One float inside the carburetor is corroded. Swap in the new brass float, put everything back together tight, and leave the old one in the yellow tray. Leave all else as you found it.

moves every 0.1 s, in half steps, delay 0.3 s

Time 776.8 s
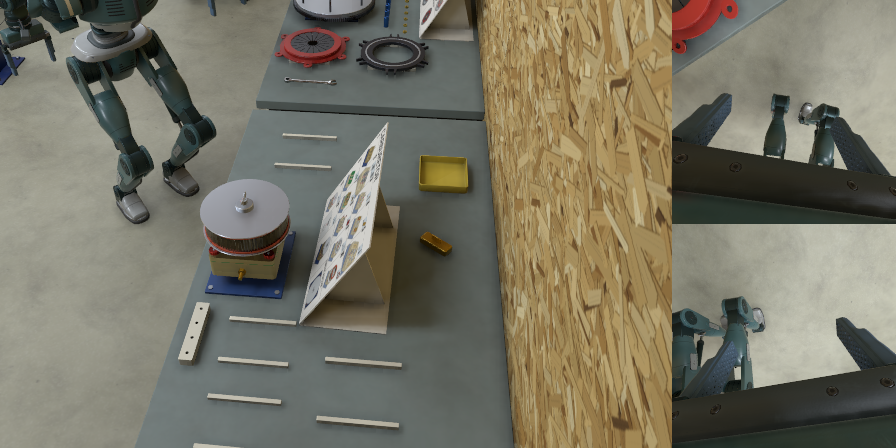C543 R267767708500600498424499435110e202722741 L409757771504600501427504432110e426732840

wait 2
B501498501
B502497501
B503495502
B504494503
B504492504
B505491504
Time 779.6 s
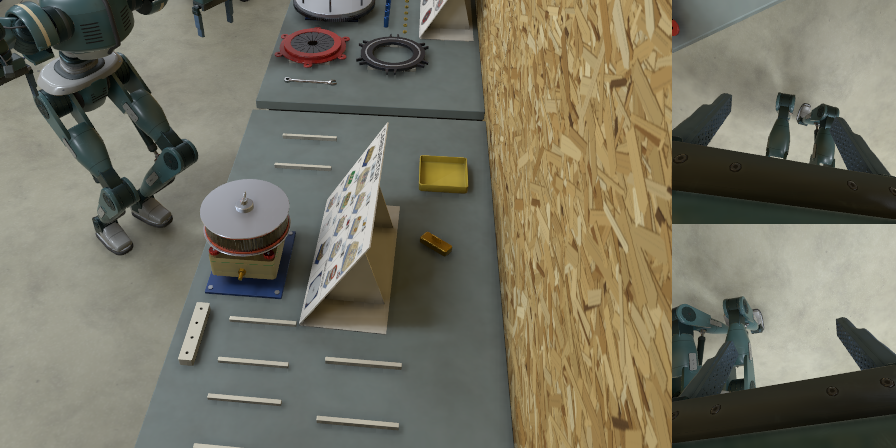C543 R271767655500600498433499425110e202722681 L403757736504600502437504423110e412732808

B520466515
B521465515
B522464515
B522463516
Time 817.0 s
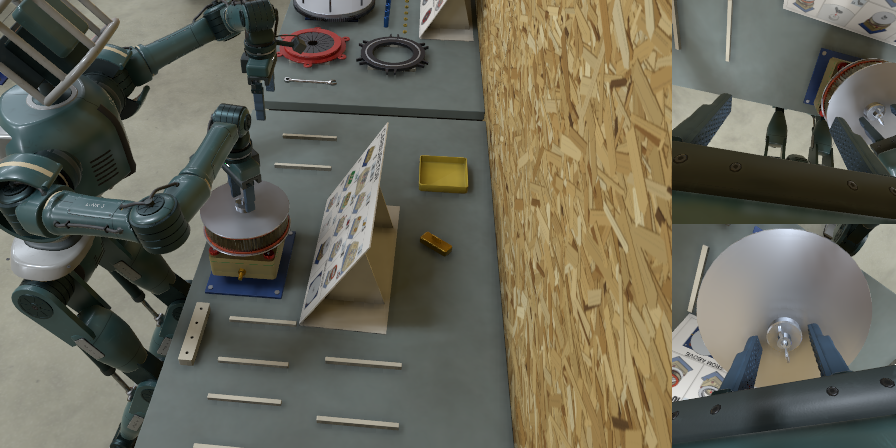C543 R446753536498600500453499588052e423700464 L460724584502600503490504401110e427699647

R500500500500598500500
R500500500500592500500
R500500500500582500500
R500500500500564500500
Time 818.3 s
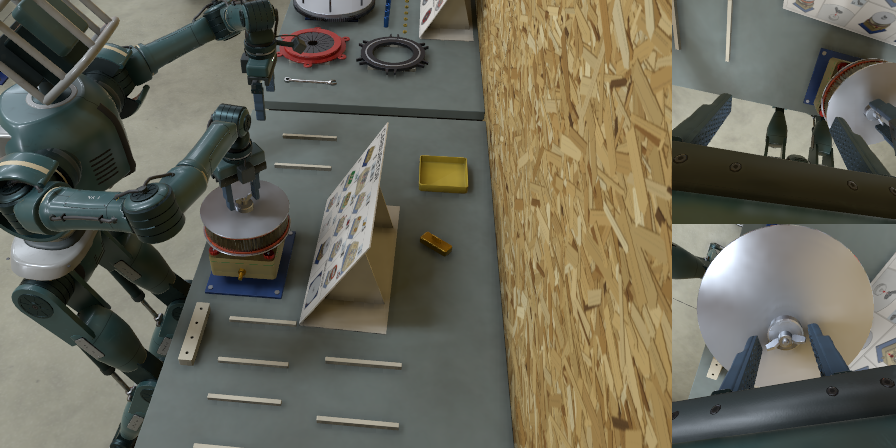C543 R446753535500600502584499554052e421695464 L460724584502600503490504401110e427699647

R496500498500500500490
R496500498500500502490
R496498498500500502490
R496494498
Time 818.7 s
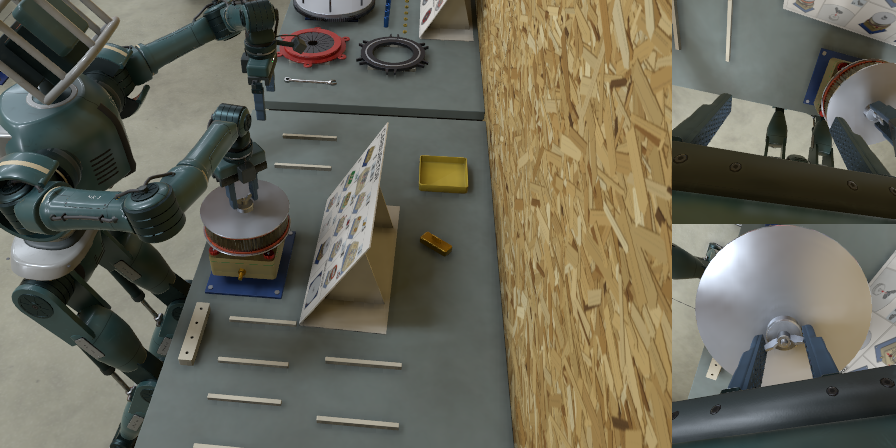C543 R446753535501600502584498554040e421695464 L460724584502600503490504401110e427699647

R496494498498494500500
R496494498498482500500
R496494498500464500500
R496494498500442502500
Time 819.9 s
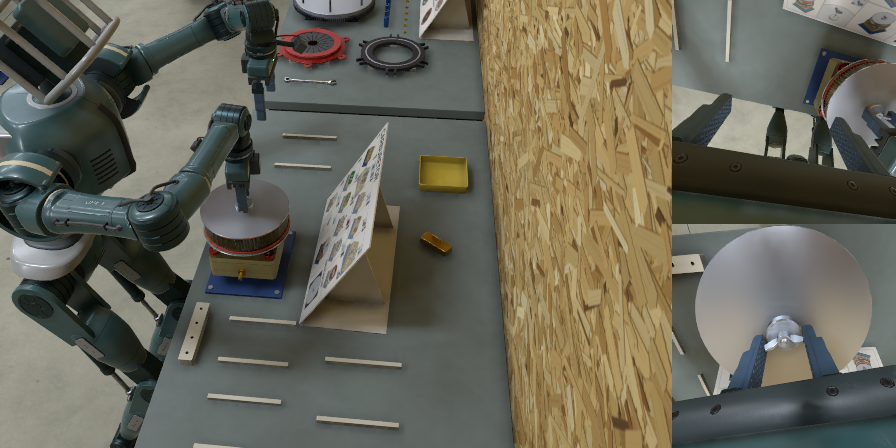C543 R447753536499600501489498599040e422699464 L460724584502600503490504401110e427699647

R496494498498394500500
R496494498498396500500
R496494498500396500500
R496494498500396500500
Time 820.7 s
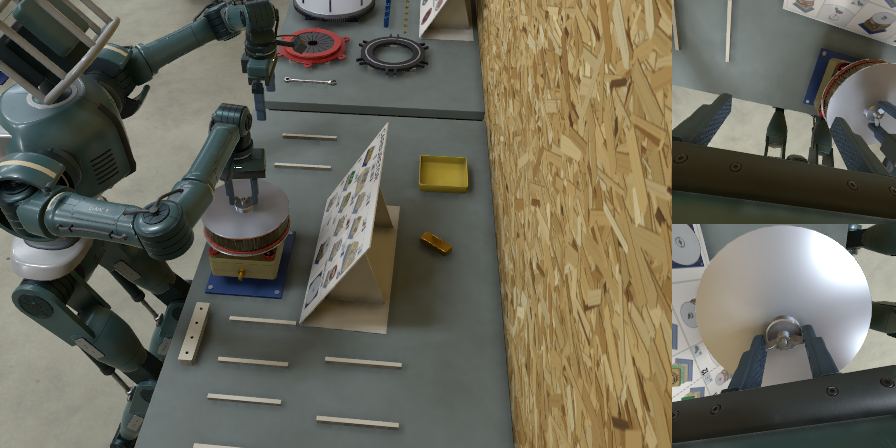C543 R446753537499600499401499489040e424705464 L460724584502600503490504401110e427699647

R498494498500396500500
R498494498500396500500
R498494498500396500500
R498496498500396500500
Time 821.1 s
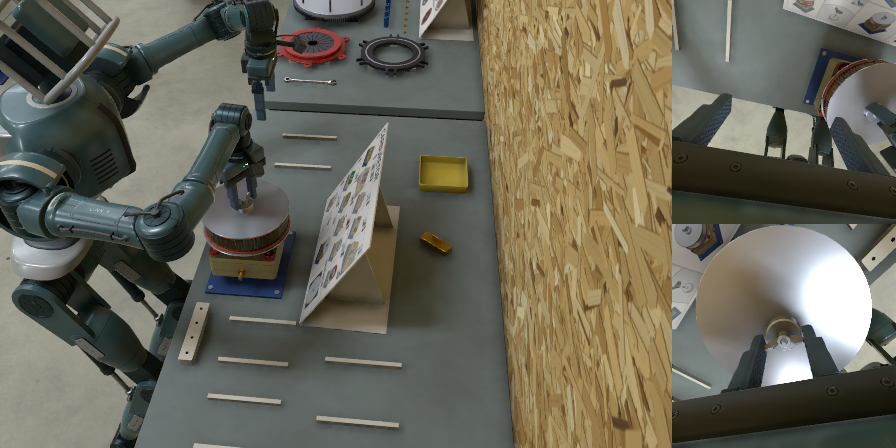C543 R445753536500600498437499422040e424706464 L460724584502600503490504401110e427699647

R498496498500402500500
R498496498500412500500
R498496498500432500500
R498496498500454500500
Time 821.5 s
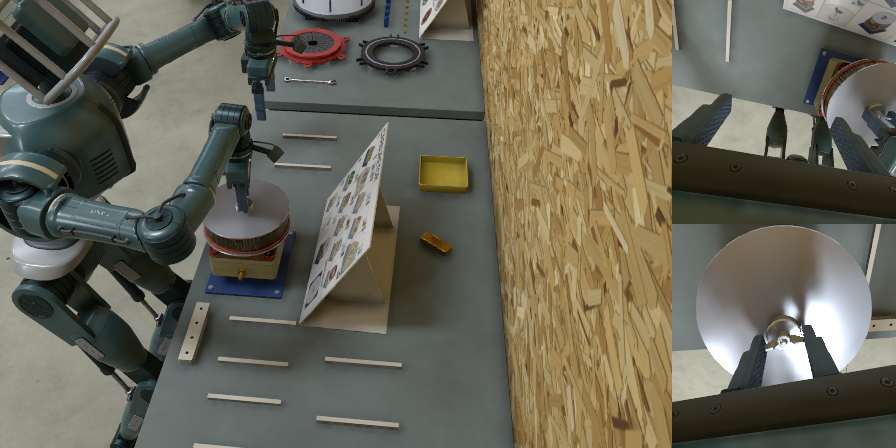C543 R445753536501600499510499401040e424708465 L460724584502600503490504401110e427699647

R498496498500474500500
hold
hold
R498496498500498500514
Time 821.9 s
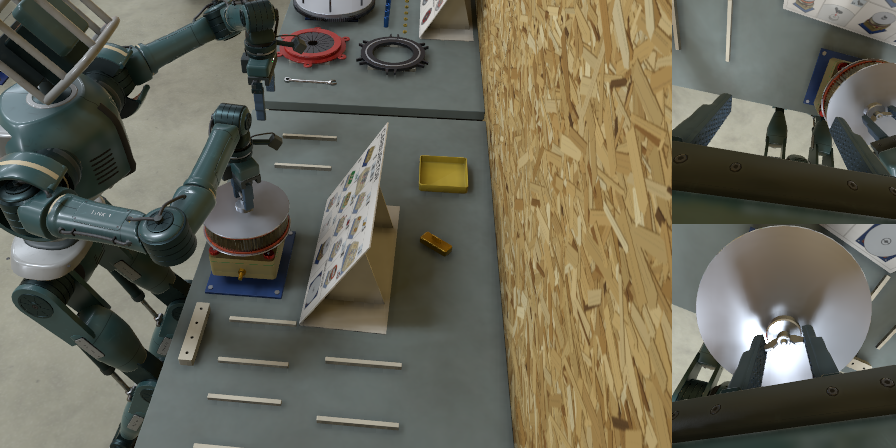C543 R445753535502600500552499415040e424709465 L460724584502600503490504401110e427699647

R498496498500498500512
hold
hold
hold
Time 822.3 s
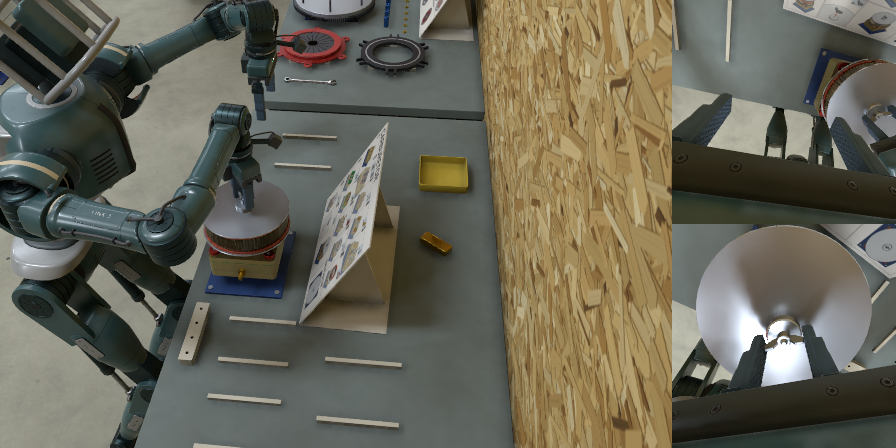C543 R445753535502600500554499416044e424709465 L460724584502600503490504401110e427699647

R500502500
R500504500500502500500
R500504500500512500500
R500500500500524500500
R500500500500546500500
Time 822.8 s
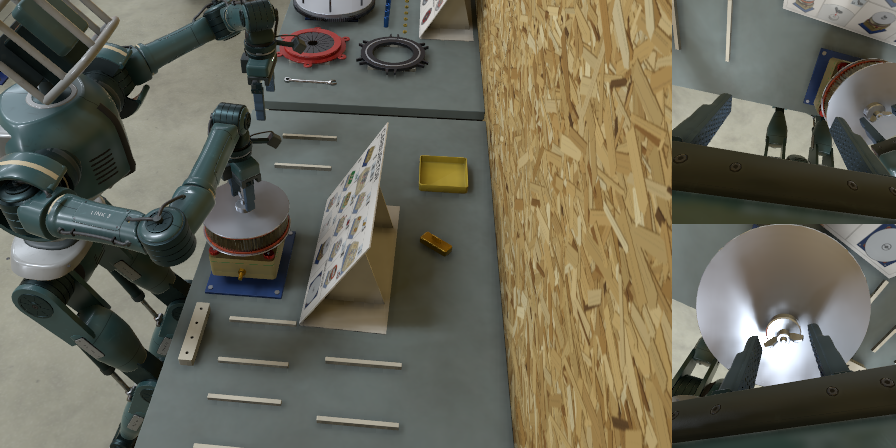C543 R445752535502600500555499416052e424709465 L460724584502600503490504401110e427699647

R500500500500570500500
R500500500500586500500
R500500500500596500500e498488498
R500500500500602500500
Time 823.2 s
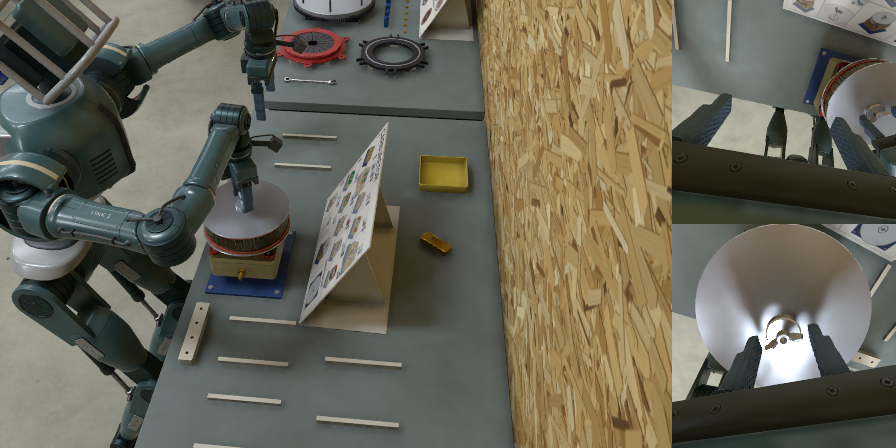C543 R445753535502600499536499407052e424709465 L460724584502600503490504401110e427699647

R500498500500602500500
R500500500500602500500
R500500500500602500500
R500498500502602500500
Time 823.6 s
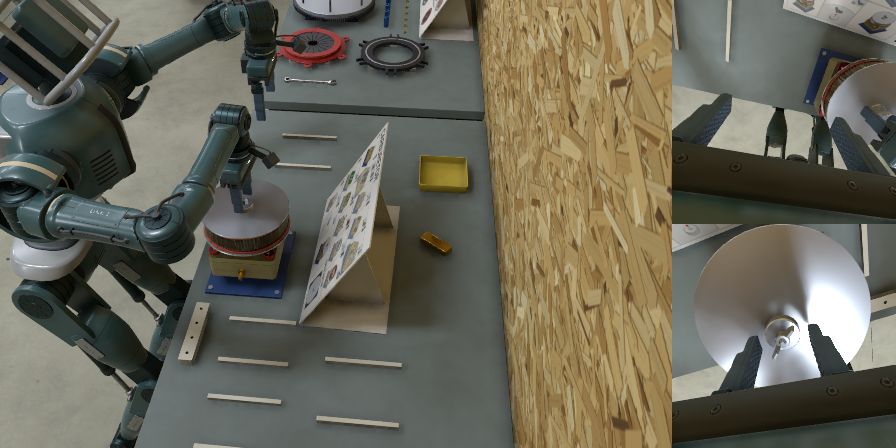C543 R445753536501600498466499406052e424707464 L460724584502600503490504401110e427699647

R500498500500602500500
R500500500500602500500
R500502500500602500500e498486498
R500502500500602500500
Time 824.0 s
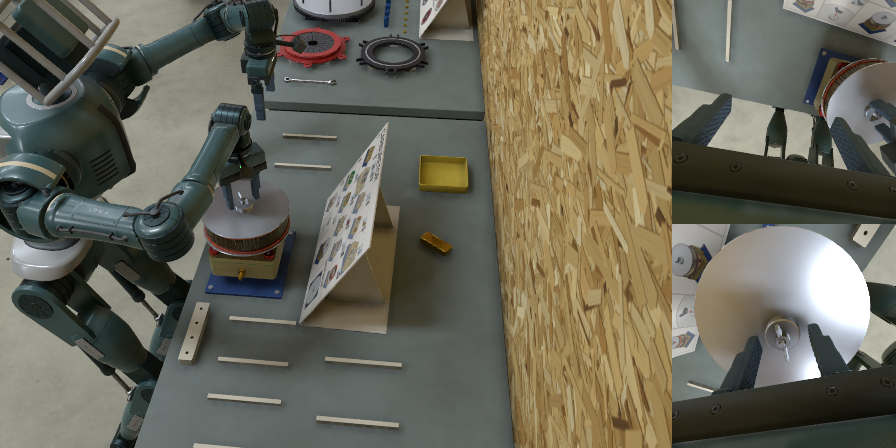C543 R445753536499600499410499457052e424706464 L460724584502600503490504401110e427699647

R500500500500604500500
R500500500500602500500
R500498500500602500500
R500500500500602500500
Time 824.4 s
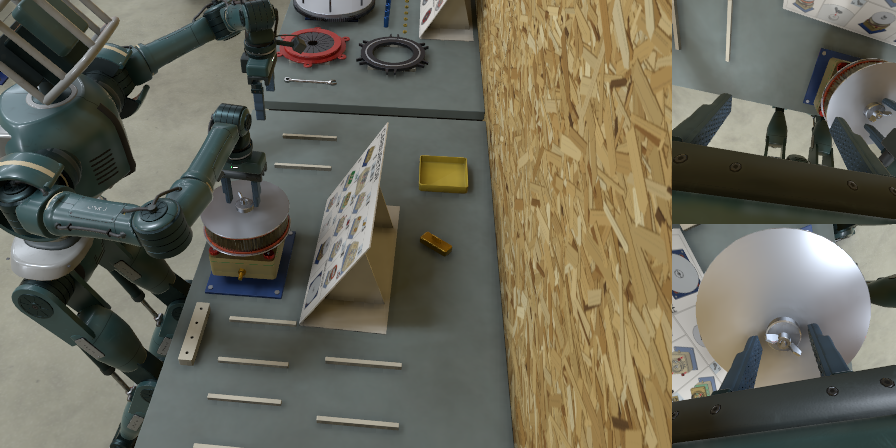C543 R446753536498600499406499533052e423703464 L460724584502600503490504401110e427699647

R500500500500602500500
R500500500500602500500
R500500500500602500500e496480502
R498500500500602500500
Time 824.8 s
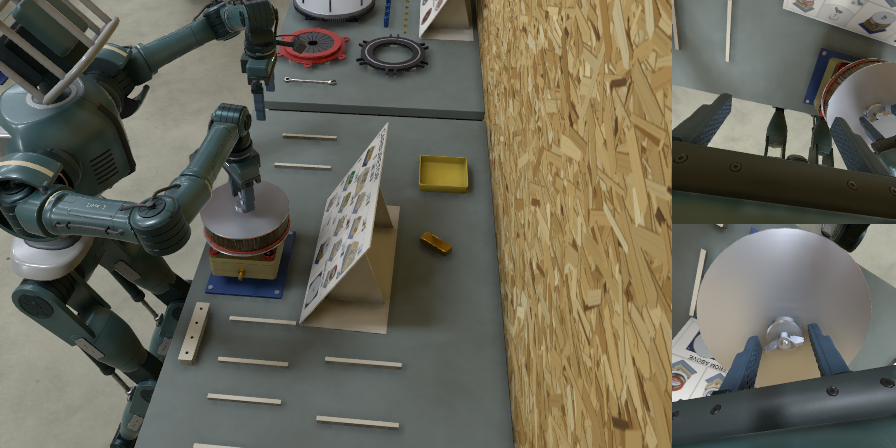C543 R446753536498600501457499590052e423702464 L460724584502600503490504401110e427699647

R500498500500600500500
R500500500500592500500
R500500500500578500500
R500500500500556500500
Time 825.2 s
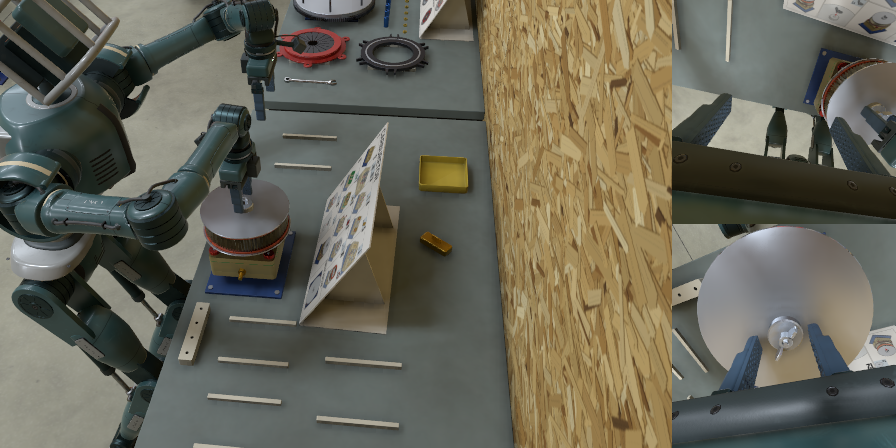C543 R446753535499600502533499594052e422698464 L460724584502600503490504401110e427699647

R500500500500534500500
R500500500500516500500
hold
hold
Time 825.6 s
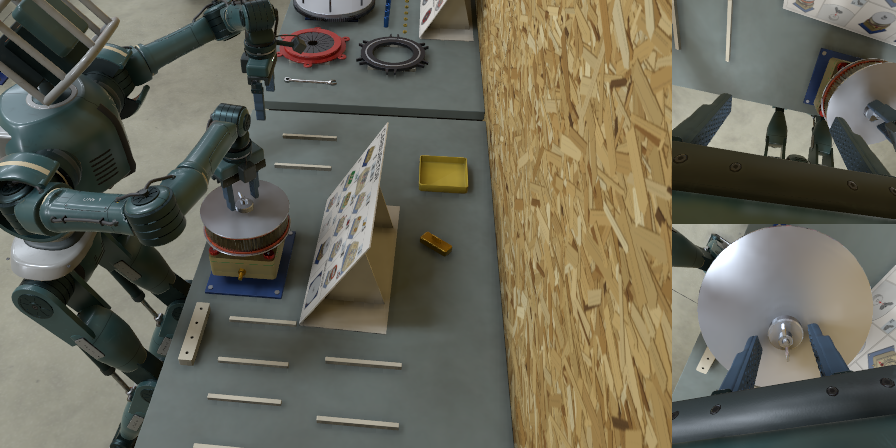C543 R446753535500600502580498560052e422696464 L460724584502600503490504401110e427699647

R500500500500498500460
R500500500500498500460
R500500500500500500460
R500500500500500500460
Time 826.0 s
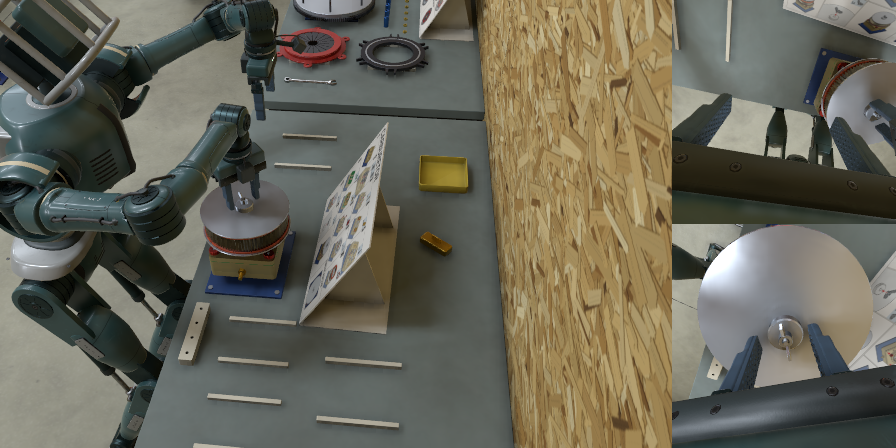C543 R446753535501600502584498554052e422696464 L460724584502600503490504401110e427699647

R500500500500500500467
hold
hold
hold
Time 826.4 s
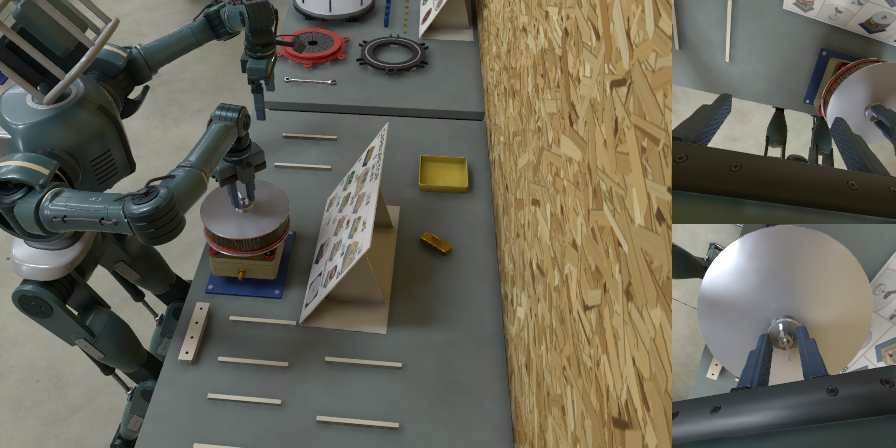C543 R446753535501600502584498554023e422696464 L460724584502600503490504401110e427699647

hold
R498496498
R498494498498498502500
R498492498498490502500
R498492498500476500500
R498494498500452500500
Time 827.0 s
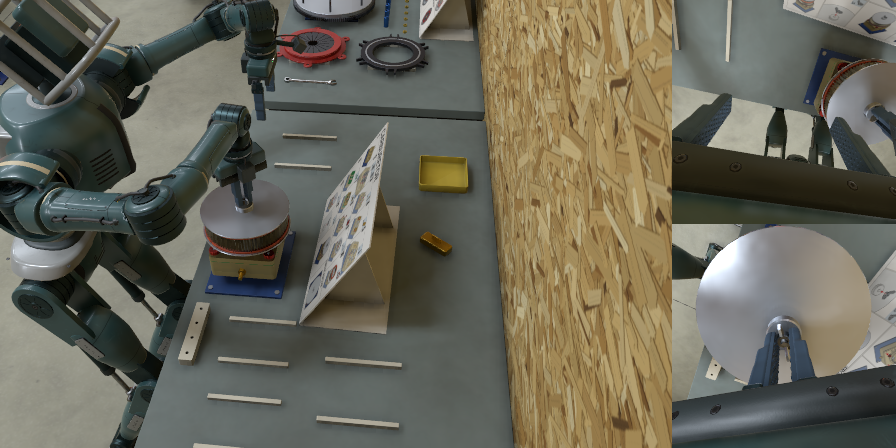C543 R446753535501600502584498554013e422696464 L460724584502600503490504401110e427699647

R498494498500430500500
R498494498500414500500
R498494498500402500500
R498494498500398500500
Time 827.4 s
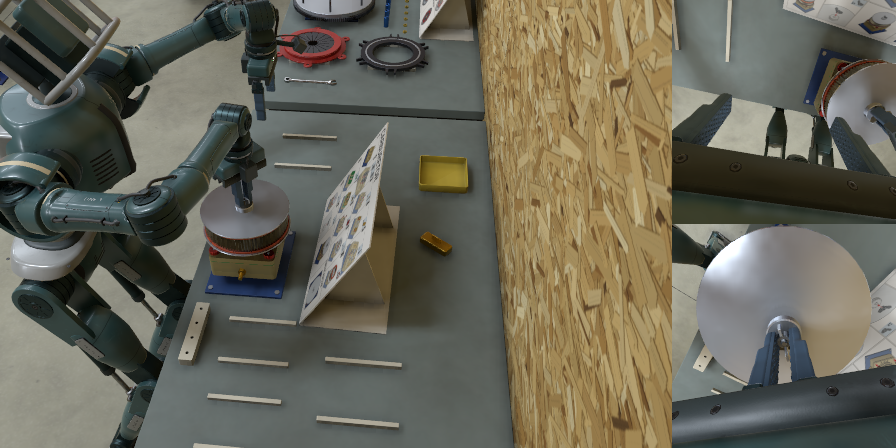C543 R447753535500600502571499570013e422697464 L460724584502600503490504401110e427699647

R498494498500396500500
R498494498500396500500
R498494498500396500500
R498494498500396500500
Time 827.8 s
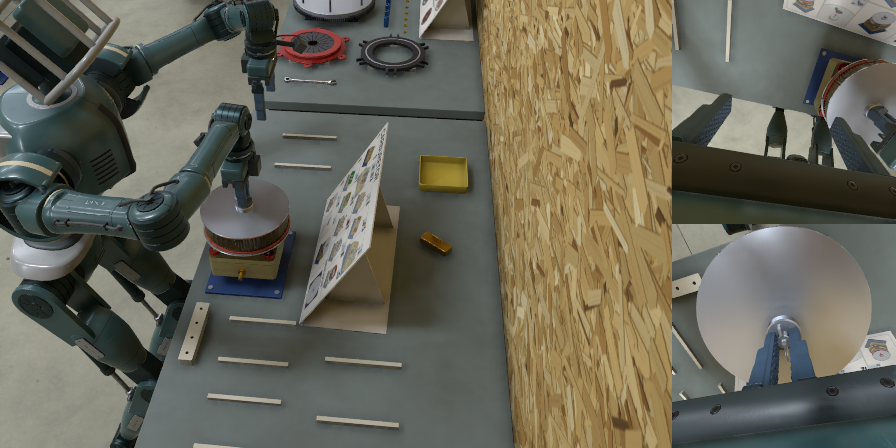C543 R447753536499600501499499600013e423700464 L460724584502600503490504401110e427699647

R496494498500396500500e500502500
R496494498500396500500
R496494498500396500500
R498494498500396500500
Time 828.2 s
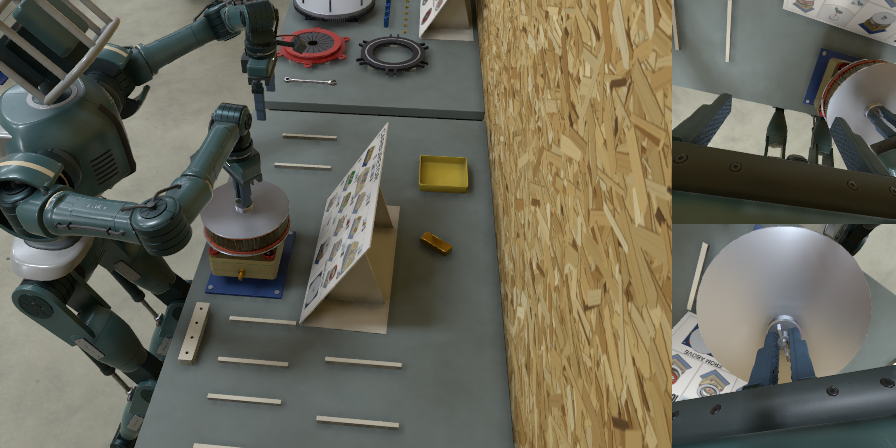C543 R447753536498600500436499577013e423703464 L460724584502600503490504401110e427699647

R496494498500396500500
R496494498500396500500
R496494498500396500500
R496494498500396500500
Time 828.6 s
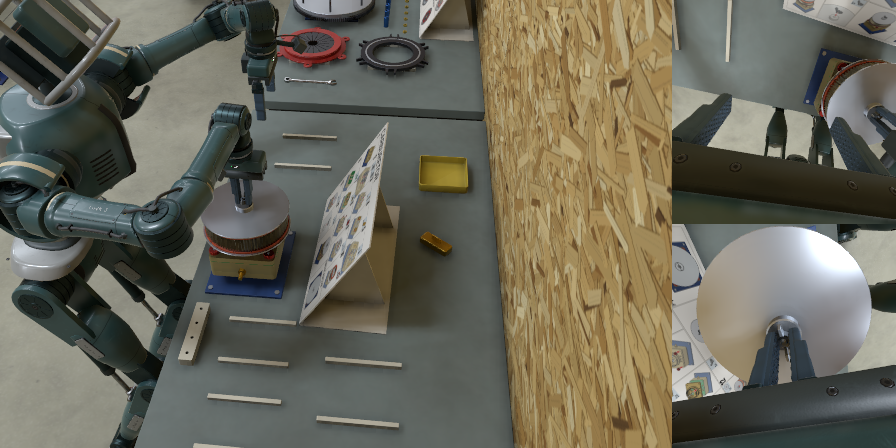C543 R446753537499600499400499509013e423704464 L460724584502600503490504401110e427699647

R496494498500396500500
R496494498500396500500
R496494498500396500500
R496494498500396500500
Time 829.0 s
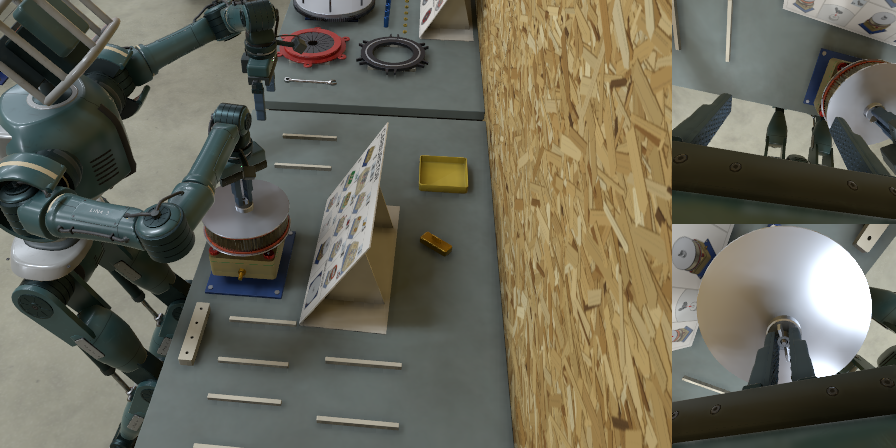C543 R445753536500600499423499436013e424707464 L460724584502600503490504401110e427699647

R496494498498398500500
R496494498498406500500
R496494498500420500500e500496500
R496494498500444500500
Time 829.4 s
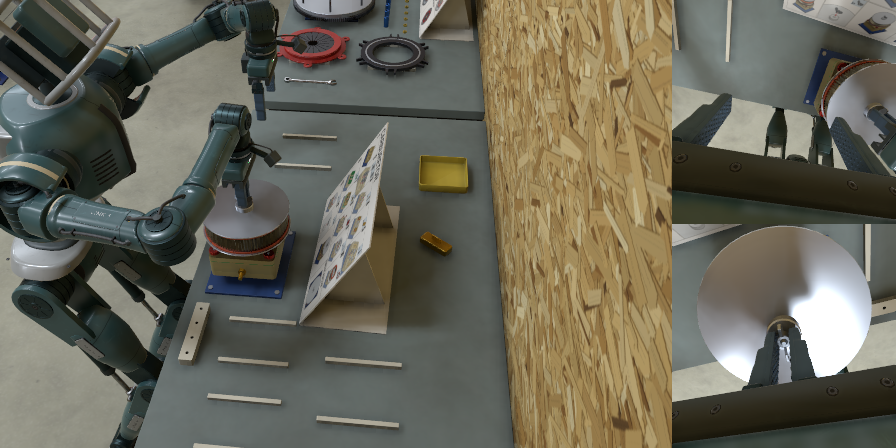C543 R445753536501600499491499400013e424709464 L460724584502600503490504401110e427699647

R496494498500464500500
R496494498500482500500
hold
hold
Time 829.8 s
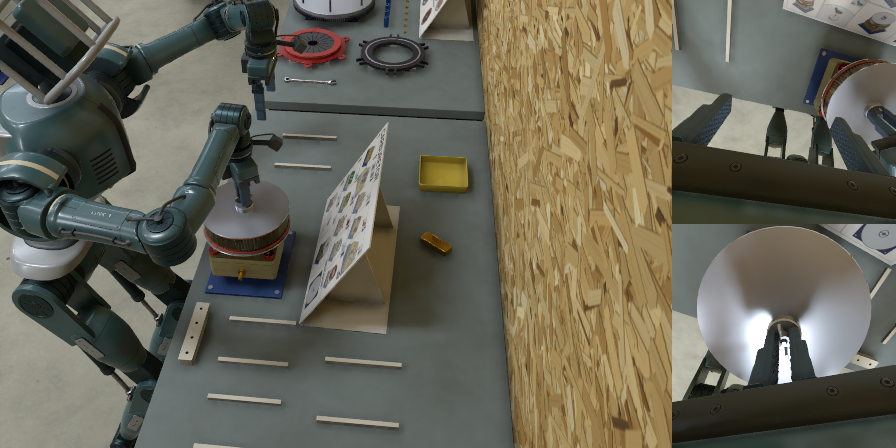C543 R445753535502600500547499412013e424709465 L460724584502600503490504401110e427699647

R496494498500500502539
hold
hold
hold
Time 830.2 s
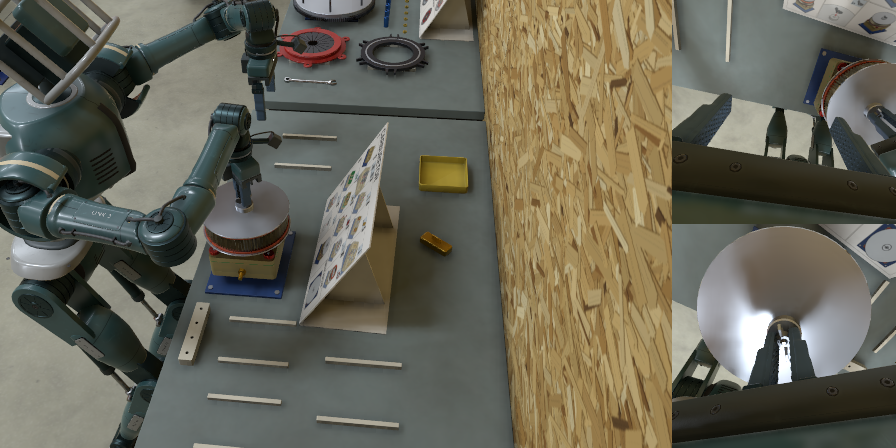C543 R445753535502600500554499416013e424709465 L460724584502600503490504401110e427699647

hold
hold
hold
R502504500
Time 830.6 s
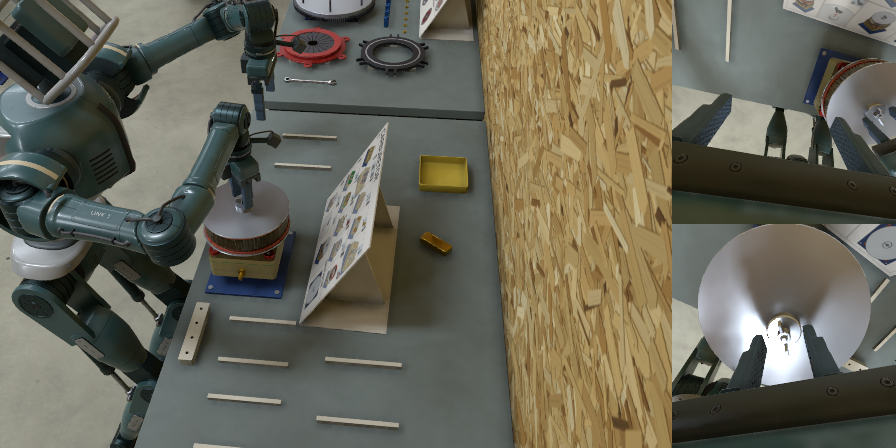C543 R445752535501600500554499416046e424709464 L460724584502600503490504401110e427699647

R500506500
R500504500500510500500
R500500500500524500500
R500500500500546500500
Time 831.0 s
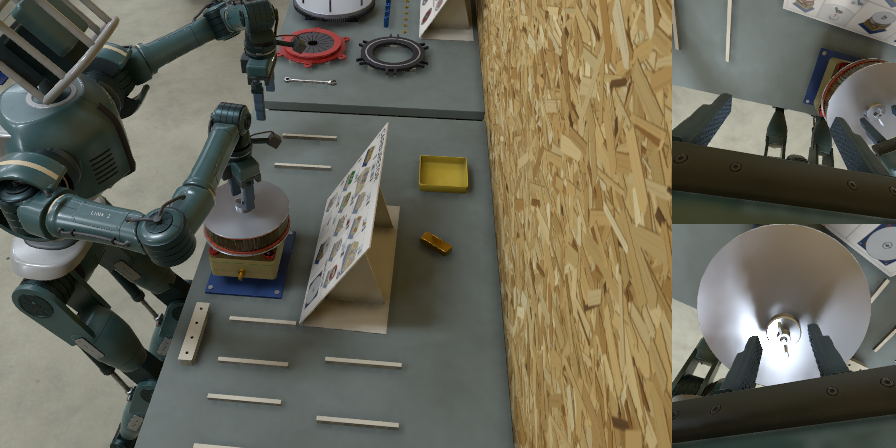C543 R445752535501600500554499416052e424709464 L460724584502600503490504401110e427699647

R500500500498568500500
R500500500498586500500
R500500500500598500500
R500500498500602500500
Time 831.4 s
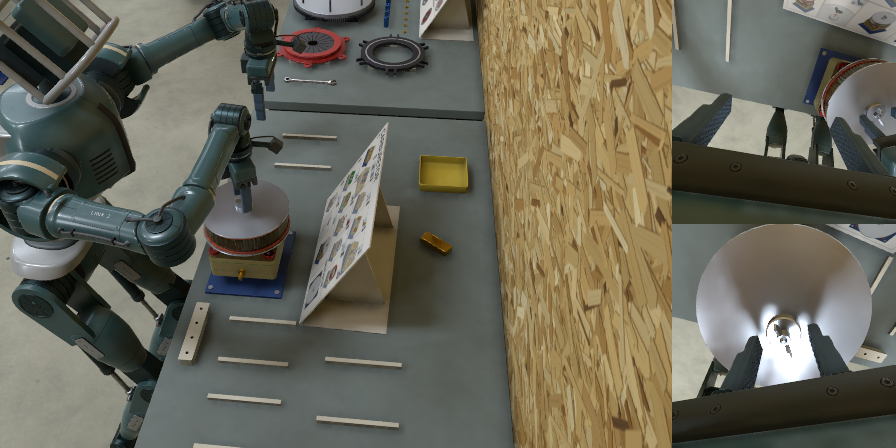C543 R445753535501600500530499405052e424709464 L460724584502600503490504401110e427699647

R500500498500602500500
R500498500500602498500
R500498502500602500500e498486498
R500500502500602500500
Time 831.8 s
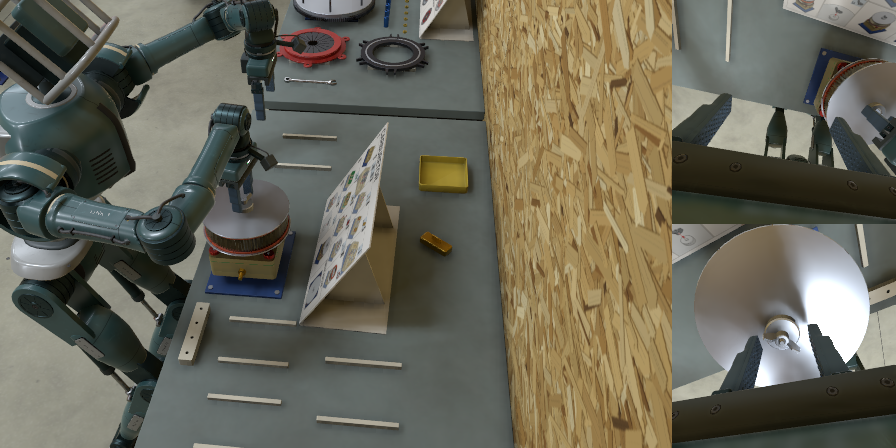C543 R445753536500600498458499409052e424708464 L460724584502600503490504401110e427699647

R500502500500602500500
R500500500500602500500
R500500500500604500500
R500500500500604500500
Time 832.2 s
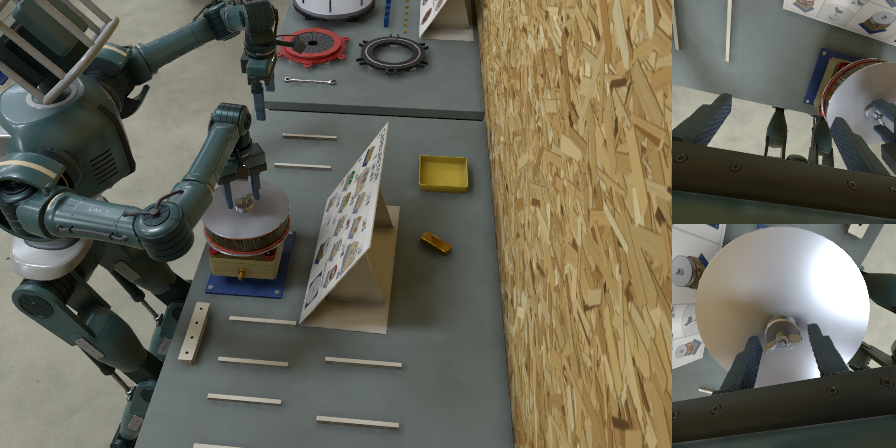C543 R445753536499600498406499466052e424706464 L460724584502600503490504401110e427699647

R500500500500602500500
R500500500500602500500
R500500500500602500500e496482498
R500500500500602500500
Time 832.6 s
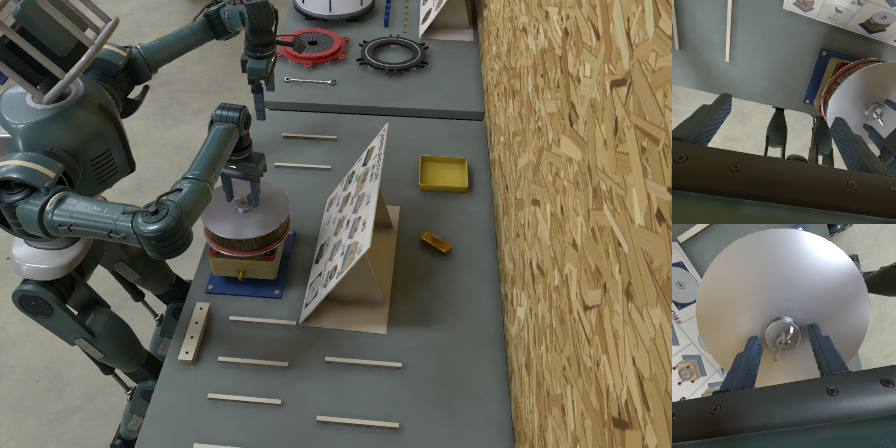C543 R446753536498600499410499543052e423704464 L460724584502600503490504401110e427699647

R500498500500602500500
R500498500500602500500
R500500500500602500500
R500500500500602500500
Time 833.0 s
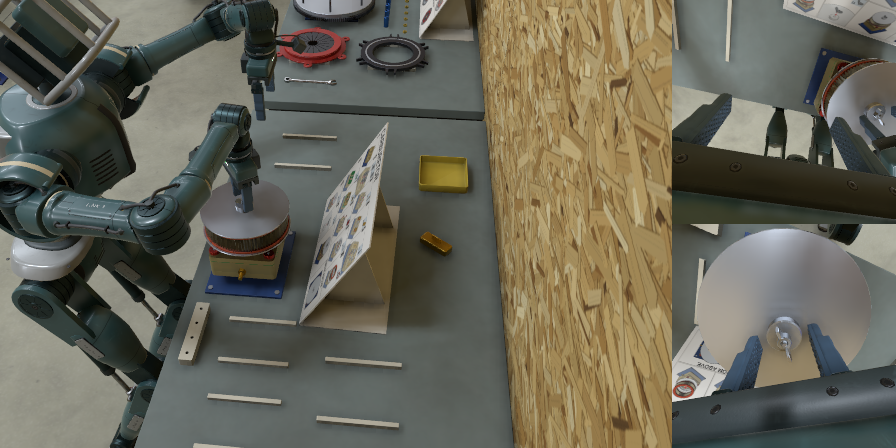C543 R446753536498600501466499594052e423701464 L460724584502600503490504401110e427699647

R500500500498600500500
R500500500500592500500
R500500500500578500500
R500500500500556500500
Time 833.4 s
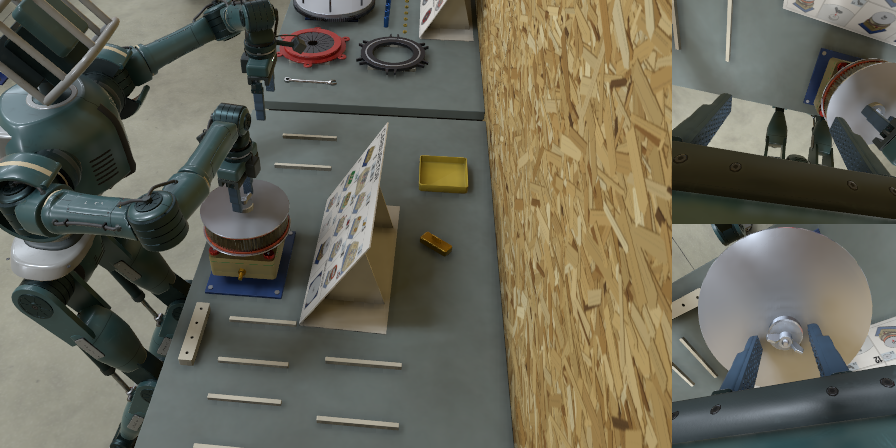C543 R446752535499600502542499591052e422699464 L460724584502600503490504401110e427699647

R500500500500534500500
R500500500500516500500
hold
hold
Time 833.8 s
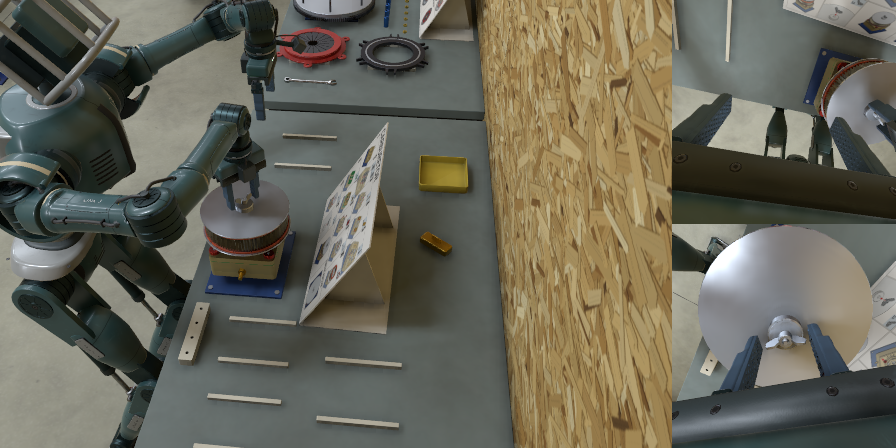C543 R446753535500600502582499558052e422697464 L460724584502600503490504401110e427699647

R500500500500498500460
R500500500500500500460
R500500500500500500460
R496500498500500500460
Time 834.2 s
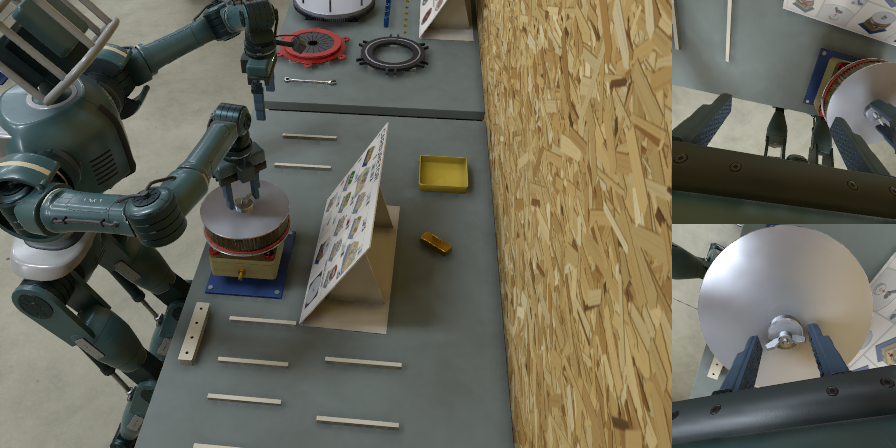C543 R446753535500600502584499554051e422697464 L460724584502600503490504401110e427699647

hold
R498496498
R498492498500498500500
R498492498500488500500
R496492498500474500500
R496492498500452500500
R496492498498432500500
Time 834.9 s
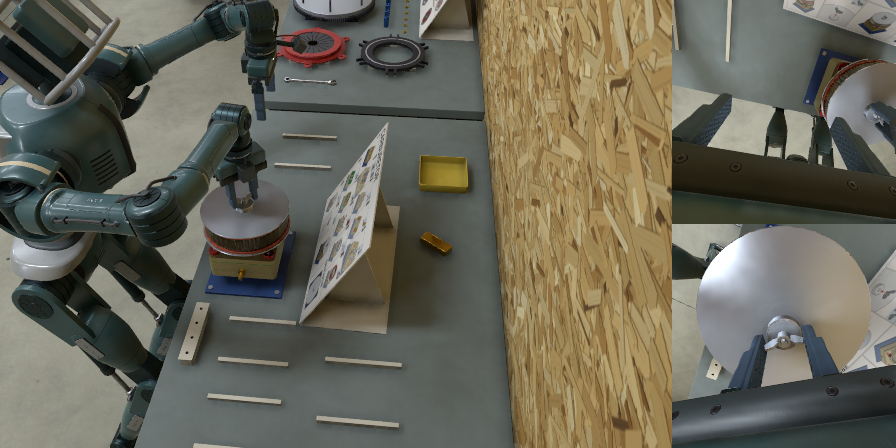C543 R446753535501600502583498555040e422697464 L460724584502600503490504401110e427699647

R496492498498414500500
R496492498500402500500
R496492498500396502500
R496492498498396500500e500504502
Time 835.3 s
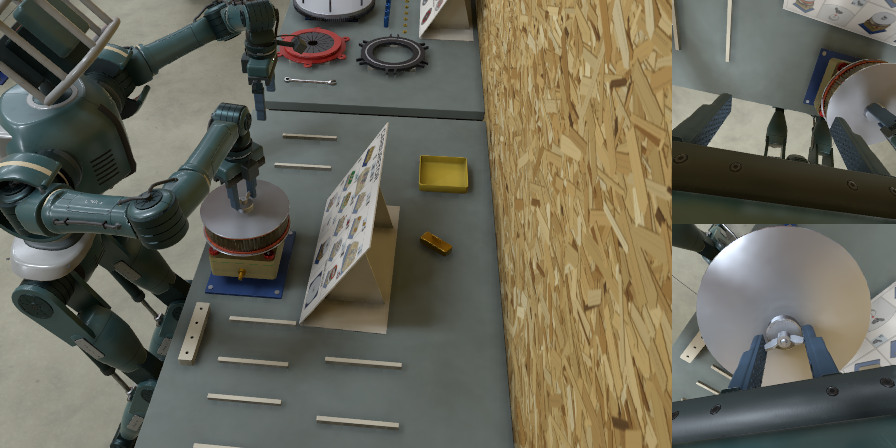C543 R447753535500600502561499579040e422698464 L460724584502600503490504401110e427699647

R498492498500396500500
R498492498500396500500
R498492498500396500500
R498492498500396500500
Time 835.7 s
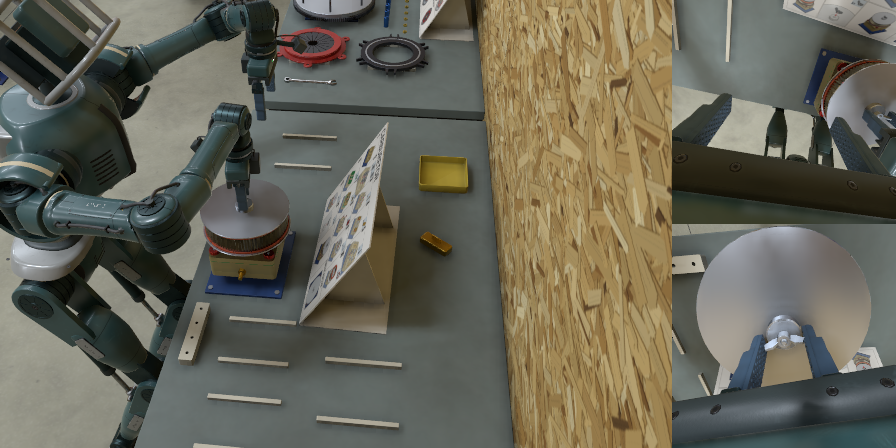C543 R447752536499600501490499599040e423701464 L460724584502600503490504401110e427699647

R498492498500396500500
R496492498500396500500
R496492498500396500500e500500500
R496492498500396500500
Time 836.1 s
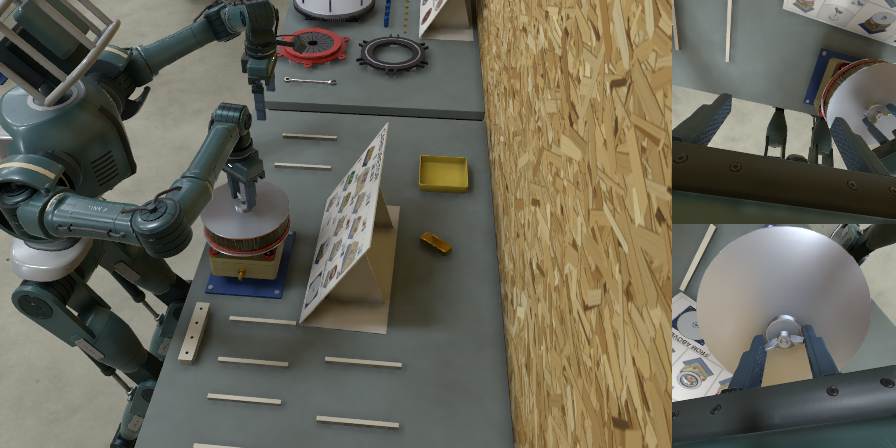C543 R446752536498600500422499563040e423704464 L460724584502600503490504401110e427699647

R496492498500396500500
R496492498500396500500
R498492498500396500500
R498492498500396500500
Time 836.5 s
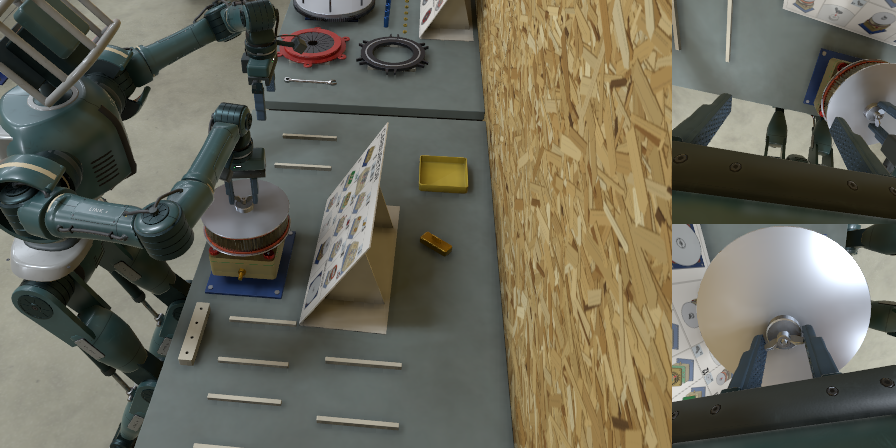C543 R446752537499600499401499490040e423705464 L460724584502600503490504401110e427699647

R498492498500396500500
R496492498500396500500
R496494498500396500500
R496494498500398500500
